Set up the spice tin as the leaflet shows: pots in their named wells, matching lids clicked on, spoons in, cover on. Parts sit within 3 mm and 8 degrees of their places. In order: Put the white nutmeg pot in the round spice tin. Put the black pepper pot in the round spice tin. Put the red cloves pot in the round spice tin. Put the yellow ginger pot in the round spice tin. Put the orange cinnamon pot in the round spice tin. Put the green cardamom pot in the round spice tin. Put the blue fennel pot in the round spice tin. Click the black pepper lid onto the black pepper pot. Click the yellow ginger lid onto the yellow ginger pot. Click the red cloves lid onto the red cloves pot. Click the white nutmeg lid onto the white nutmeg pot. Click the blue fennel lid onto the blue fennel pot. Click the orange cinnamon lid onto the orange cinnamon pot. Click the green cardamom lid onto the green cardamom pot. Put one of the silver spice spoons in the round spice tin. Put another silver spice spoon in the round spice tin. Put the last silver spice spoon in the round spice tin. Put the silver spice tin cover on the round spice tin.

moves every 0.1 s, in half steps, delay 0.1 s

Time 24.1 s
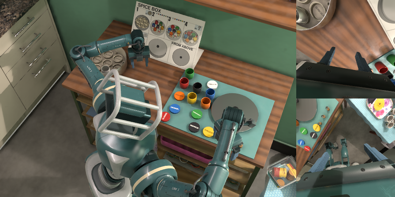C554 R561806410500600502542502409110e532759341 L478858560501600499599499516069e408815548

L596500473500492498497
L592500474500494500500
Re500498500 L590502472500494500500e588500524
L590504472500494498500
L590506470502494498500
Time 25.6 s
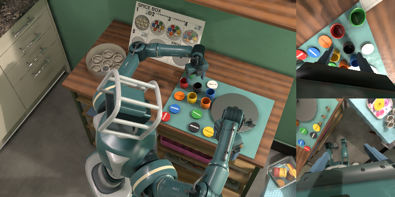C554 R561806410500600502542502409110e532758341 L548864537501600500594499534073e476819550

L508522499
L500514500500500500500
hold
hold
hold
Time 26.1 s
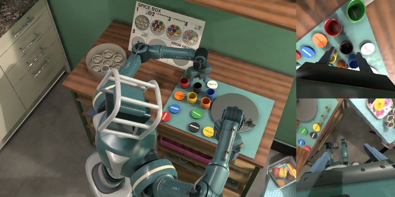C554 R561806410500600502542502409110e532758341 L550868536502600500594499534068e476819550

hold
L502508502500500500503
L504520502500500500497
L504536502
L502546502500500500497
L502542502
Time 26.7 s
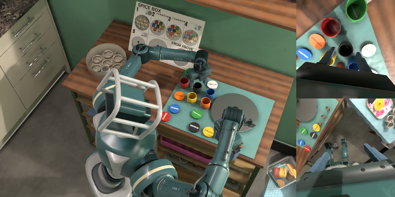C554 R561806410500600502542502409110e532758341 L551873537502600500594499534064e477821550

L502528500
L500514500
L500504500
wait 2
L500500500500500500460
L500500500500500500460
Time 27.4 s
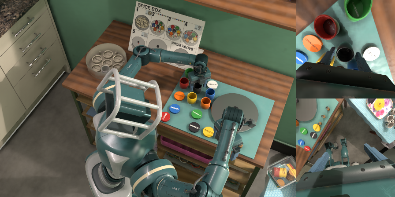C554 R561806410500600502542502409110e532758341 L551878537502600500594499534064e477824549

L500500500500500500460
L500500500500500500460
L500500500500500500490
L500500500500500500490
L500500500500500500490
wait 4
L500490500
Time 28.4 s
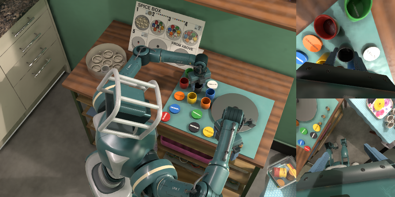C554 R561806410500600502542502409110e532758341 L551878537502600500594499534046e477824549

L500478500
L502462500
L500450500
L494436500
L482430505
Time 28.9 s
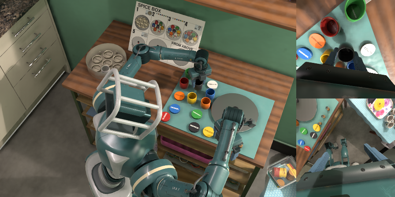C554 R561806410500600502542502409110e532758341 L551867537502600500594498534046e477819550

L451446519500502500500
L422472531500506500500
L404486538500508500500
L402492539500508502500
L404494536500506502500
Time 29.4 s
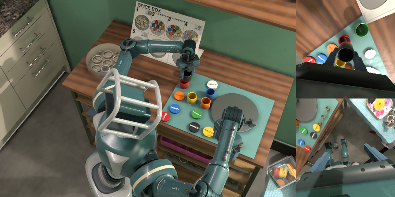C554 R561806410500600502542502409110e532758341 L533859544502600500595498530046e462817555

L404494536498506500500
L404494538498506500500
L406494538500508502500
L408494538500508502500
L406494540500506502500
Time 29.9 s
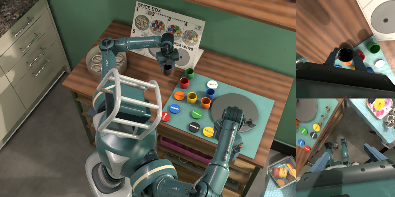C554 R561806410500600502542502409110e532758341 L505857555502600500597498523046e431816556

L405496542500506500500
L405496542500506500500
L405498542500506502500
L402498541500508502500e423502463
L402500541500508500500e427504461
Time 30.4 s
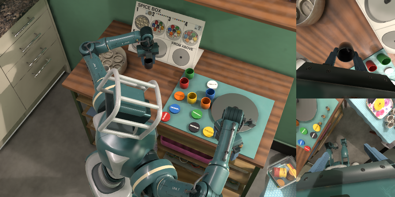C554 R561806410500600502542502409110e532759341 L479856566502600500599498516046e407815548

L404500540500506500500e433504460
L404500538500506502500
L404502538500506502500
L402500539500506500500
L402498539500508500500
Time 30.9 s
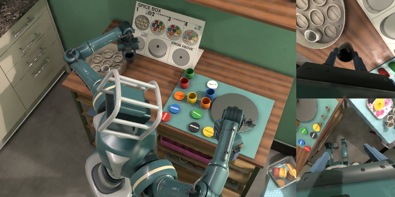C554 R561806410500600502542502409110e532759341 L455856576502600499599498511046e394815538

L402498539500508502500e464504464
L404500538500506502500e472506470
L410502536500506500500e476502474
L418504534500506500500e483500479
L436510526
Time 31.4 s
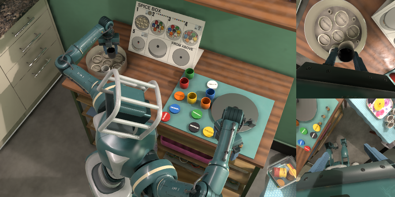C554 R561806410500600502542502409110e532759341 L430856586502600499600498504046e384815529

L453518521502502502500
L475520512502502502500
L492520503
L500512500
L500504500
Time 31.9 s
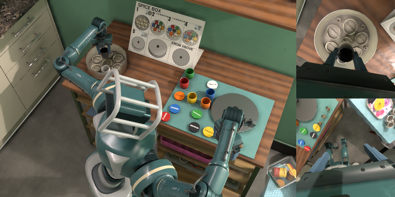C554 R561806410500600502542502409110e532758341 L421861590501600499600499502046e382815526

hold
hold
L502506500
L502514500
L502526500
L500536500
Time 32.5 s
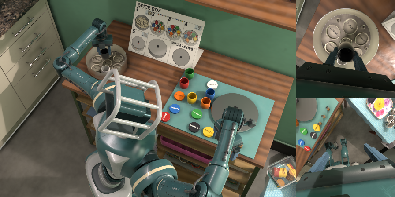C554 R561806410500600502542502409110e532758341 L422864590501600499600499503046e382815526

L500540500
L502538500e498510500
L502528500
L502518500
L500510498
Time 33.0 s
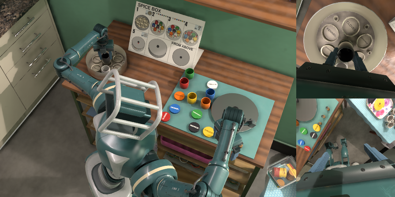C554 R561806410500600502542502409110e532759341 L422873590501600499600499503046e382817526

hold
hold
hold
L500504500
L498508500
L498514498
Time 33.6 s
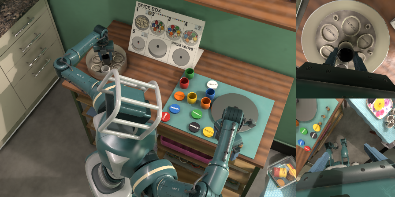C554 R561806410500600502542502409110e532759341 L422874589502600499600499503046e382817526

L500518498
L500518500
L500512500
L500506500
hold
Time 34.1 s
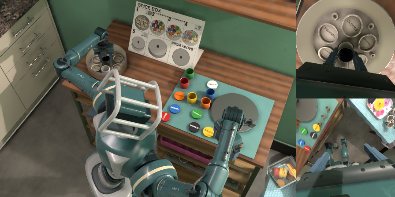C554 R561806410500600502542502409110e532759341 L422878589501600499600499503046e382817526

hold
L500500500500500500514
L500500500500500500512
hold
hold
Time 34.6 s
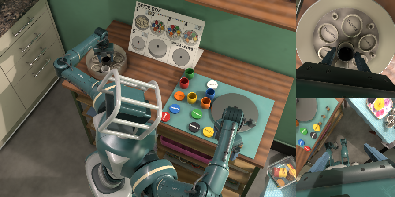C554 R561806410500600502542502409110e532759341 L421878589502600499600499503058e382817526

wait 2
L500490500
L500480500
L500466500
L500454498e500500500
L510444495e502500502
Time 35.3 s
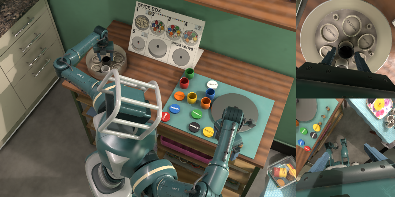C554 R561806410500600502542502409110e532759341 L422873589502600499600498503058e382816526

L524442492500500500505e505498508
L553456480
L580474469500500500504
L592486464
L592490464
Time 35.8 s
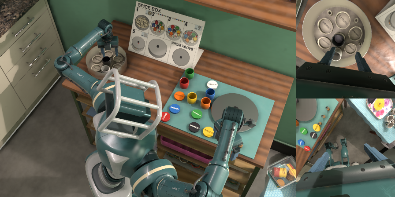C554 R561806410500600502542502409110e532758341 L435861584502600500600498503063e385815530

L590494466e532504536
L592496468e539506539
L590496466498500500506e543504539
L588496464498500500504
L590496464
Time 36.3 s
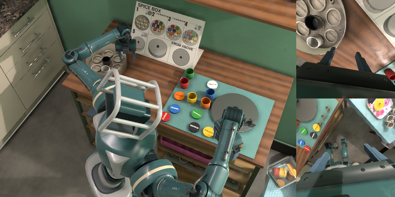C554 R561806410500600502542502409110e532758341 L457860576501600499600499503066e393816538

L594496464
L592500464
L592502464
L592504464
L590504464500500498504
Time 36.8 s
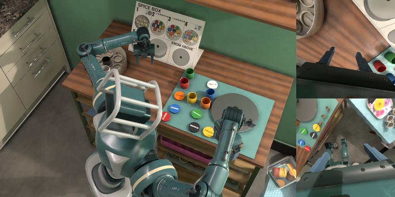C554 R561806410500600502542502409110e532758341 L482859566501600499600499503067e410815549

L588506464
L588506466
L590506466500502500497
L592506464
L594508462
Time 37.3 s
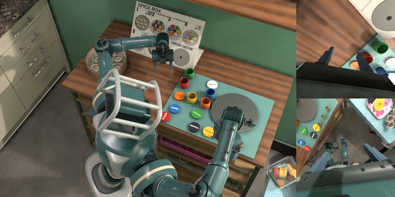C554 R561806410500600502542502409110e532758341 L506861556501600499600499502069e432817556

L592508464e590498502
Re502498500 L584508466e582494497
L574510471
L553520480
L529528490
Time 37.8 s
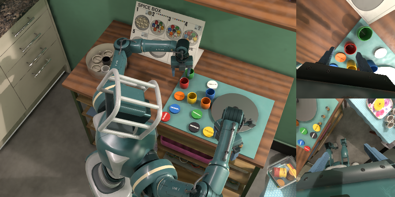C554 R561806410500600502542502409110e532758341 L531864546501600499600499502068e458817556

L512528495
L502524498
hold
L500504500
L500500500
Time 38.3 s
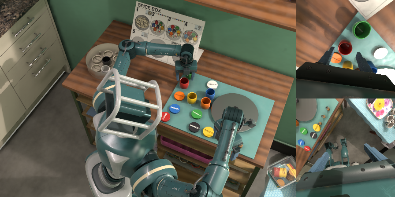C554 R561806410500600502542502409110e532758341 L533869545501600499600499502068e459819555

hold
L500500500500500500503
L498508500
L496516502500500500497
L496530502
L496538500500500500496
L498534500500500500506
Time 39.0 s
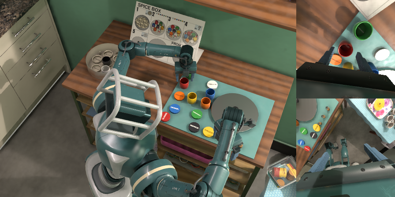C554 R561806410500600502542502409110e532758341 L533873545501600499600499502068e459820555

L498522500
L500510500
hold
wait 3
L500500500500500500460
L500500500500500500460
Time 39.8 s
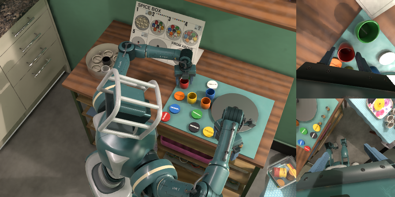C554 R561806410500600502542502409110e532758341 L532878545501600499600499502064e458822555

L500500500500500500460
L500500500500500500460
L500500500500500500490
L500500500500500500490
L500500500500500500490
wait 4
L500490500
L502478500
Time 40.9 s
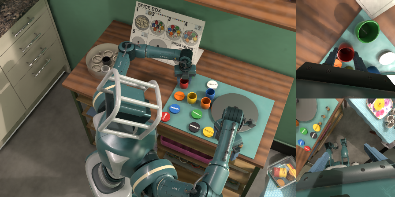C554 R561806410500600502542502409110e532758341 L532878545501600499600499502048e458822555

L504464500
L502450500
L496436502
L486428507
L457444523
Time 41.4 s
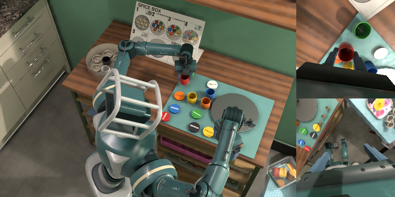C554 R561806410500600502542502409110e532758341 L533867545501600499600499502048e458819556

L426468539
L411484550
L407490552
L409494552
L409494552
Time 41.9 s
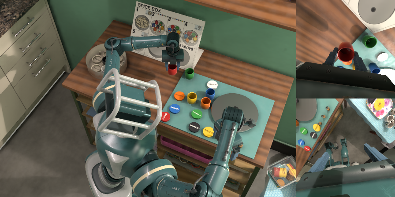C554 R561806410500600502542502409110e532758341 L512858557502600499600498502048e435816556

L409494552
L407492552
L407492552
L409494552
L411498552e438504474
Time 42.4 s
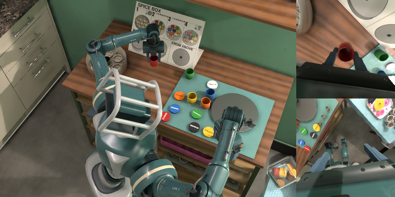C554 R561806410500600502542502409110e532758341 L489856570502600499600498502048e418815552

L411502552e442506472
L411500550e448504473
L409498550e454502475
L409500550
L409500550
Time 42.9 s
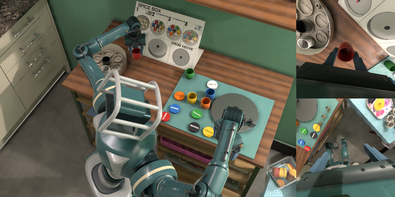C554 R561806410500600502542502409110e532759341 L465856584502600499600499502048e403816545

L405500550
L405500550
L407500552e481504487
L409502552e489506491
L411504550
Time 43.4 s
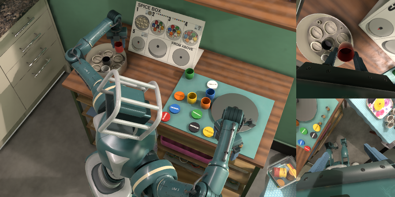C554 R561805410500600502542502409110e532759341 L437856599502600499600498502048e395816539

L415510546
L438534532
L465558518
L489564509
L500558504
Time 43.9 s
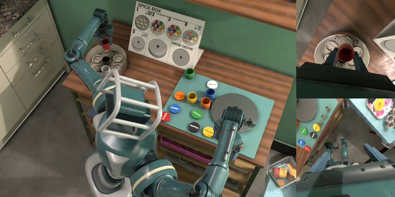C554 R561806410500600502542502409110e532759341 L420865608501600499600499502048e394816538

L504542500e498508500
L504526500
L502512500
hold
hold
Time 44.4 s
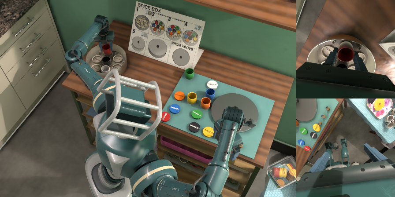C554 R561806410500600502542502409110e532759341 L421873608501600499600499502048e394817539

hold
L500504498
L500510496
L498518496
L498522496
L500520498
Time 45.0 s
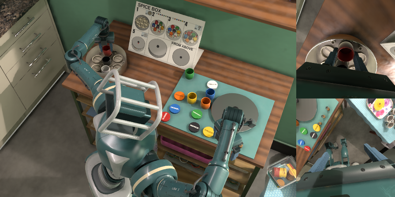C554 R561806410500600502542502409110e532759341 L421876607501600499600499502048e393817538

L498514500
L496508500
hold
hold
L496500500500498500514
